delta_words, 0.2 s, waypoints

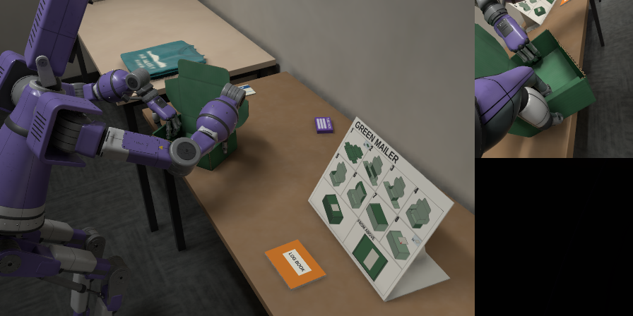R -118 1002 1490, 22 96 -15, -83 27 49, 4, tips 15 39 124, 21 58 125, 4 58 124, -14 56 121. L -327 999 1616, 0 100 0, -85 0 52, 11, tips 16 -35 124, 22 -60 127, 4 -61 125, -13 -62 122. Base. Camera 1818, -4 57 82, 100 7 0

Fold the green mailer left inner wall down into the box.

R right 1 down 2 near 1 tipaway 0 close 3t503537480i499481492m500493498r501495498 L right 2 up 3 tipaway 0 open 19t500513500i500486499m500489500r500491500 B500500500
